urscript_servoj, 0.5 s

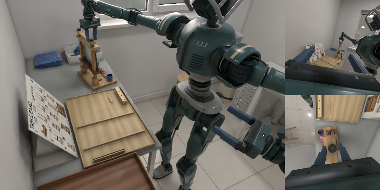R joints 62 79 -40 83 -98 112 77, 400 -550 357, 0 1 -100, 98 22 0, 38. L joints 91 114 -102 107 7 78 -103, 301 380 443, 34 -93 14, -94 -35 0, 110. Torso joints 503. Base. Camera 775 634 876, -43 -66 -61, -86 51 6
servoj([1.0822, 1.3768, -0.6965, 1.4416, -1.7127, 1.9512, 1.3482]) # right
rq_move(166) # right
servoj([1.5833, 1.9969, -1.7848, 1.8739, 0.1176, 1.3650, -1.7986]) # left
rq_move(0) # left
set_torso([0.503])
set_base([0.000, 0.000, 0.0000])

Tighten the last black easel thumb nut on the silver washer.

servoj([1.0909, 1.3735, -0.7051, 1.4405, -1.7189, 1.9551, 0.7273]) # right
set_base([0.000, 0.000, -0.0001])
